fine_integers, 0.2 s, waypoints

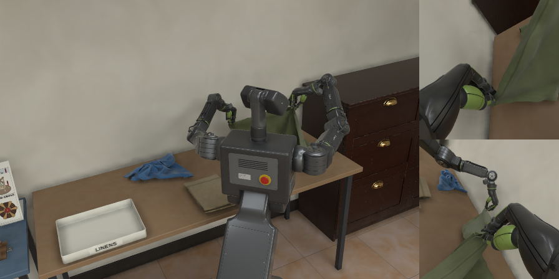R 597 -35 345, 1 34 -94, 2 94 34, 0, tips 13 38 125, 23 52 126, 4 55 127, -13 48 121, -27 48 109. L 676 343 178, 8 -4 -100, -92 37 -9, 0, tips 13 -40 125, 21 -51 126, 3 -51 126, -12 -47 122, -28 -49 109. Base. Camera -1347 -375 1166, 82 35 -45, 37 -93 -6
59726,-3477,34485,369,30877,5356,0,1341,3848,12537,2310,5153,12610,383,5512,12707,-1298,4760,12135,-2724,4846,10927,67625,34250,17802,-17251,25632,-1172,0,1287,-3979,12523,2109,-5120,12592,297,-5110,12561,-1246,-4716,12162,-2808,-4921,10876,0,0,0

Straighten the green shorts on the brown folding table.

58446,-4090,33374,-304,31022,5055,0,1891,7587,10692,1852,3171,11709,477,4178,12037,-1294,4741,12125,-2710,4920,10925,67277,33936,17744,-17061,25836,-1063,0,1879,-7562,10766,1911,-3144,11704,443,-4194,12103,-1245,-4735,12160,-2792,-4909,10870,3,-9,-2
